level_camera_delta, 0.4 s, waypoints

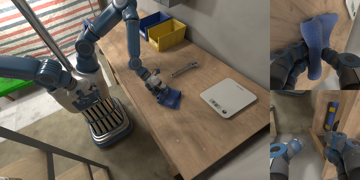R -294 496 359, 26 95 14, 79 -30 53, 30, tips 0 -27 116, 15 25 117, -15 25 117. L 65 599 419, 62 66 -41, 56 -75 -36, 17, tips 0 21 116, 15 -19 118, -15 -19 118. Camera 642, -12 80 59, 99 14 0

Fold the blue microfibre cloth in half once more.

R500500500500500500501t500500500i500500500m500501501 L496502502500500500483t500491499i500511501m500511501
